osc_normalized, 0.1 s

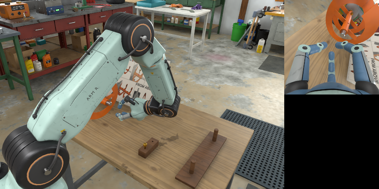R 398 182 131, -19 87 -45, 96 26 10, 25, tips 0 -22 145, 17 10 144, -17 10 144. Base. Camera -154 -451 694, 64 59 -49, 68 -73 2

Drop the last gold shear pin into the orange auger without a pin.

[-0.001, -0.064, -0.007, -0.096, -0.050, 0.036, 0.53, 0.000, 0.000, 0.000, 0.000, 0.000, 0.000, 0.000, 0.000, 0.000, 0.000, 0.000, 0.000]
